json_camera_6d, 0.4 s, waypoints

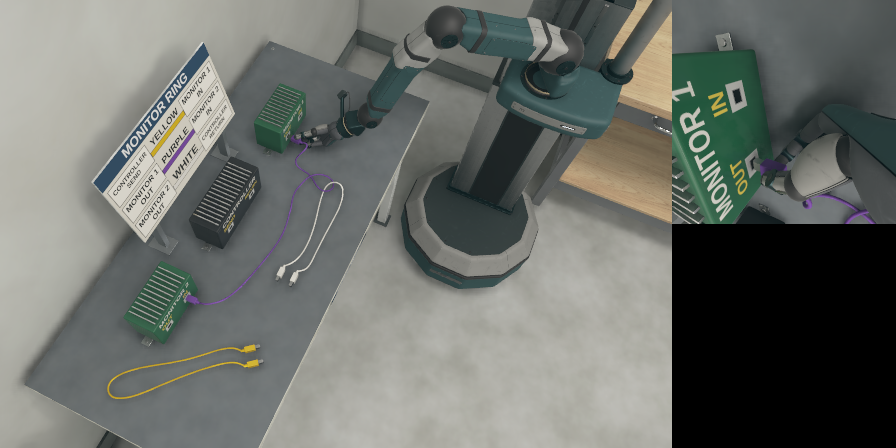R -113 -256 1712, -97 20 -13, -7 28 96, 2, tips 20 36 125, 16 60 125, 7 45 63. Base. Camera 1454, 3 -46 -89
{"arm": {"position": [-0.113, -0.256, 1.712], "rotation": [-0.227, -0.939, 0.259, -0.070, 0.281, 0.957], "gripper": 0.002, "thumb": [0.020, 0.036, 0.125], "index": [0.016, 0.060, 0.125], "middle": [0.007, 0.045, 0.063]}, "base": [0.000, 0.000, 0.000]}

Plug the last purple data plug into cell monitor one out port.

{"arm": {"position": [-0.116, -0.258, 1.713], "rotation": [-0.239, -0.937, 0.255, -0.068, 0.278, 0.958], "gripper": 0.000, "thumb": [0.020, 0.042, 0.123], "index": [0.017, 0.053, 0.123], "middle": [0.007, 0.045, 0.063]}, "base": [-0.001, 0.000, 0.000]}
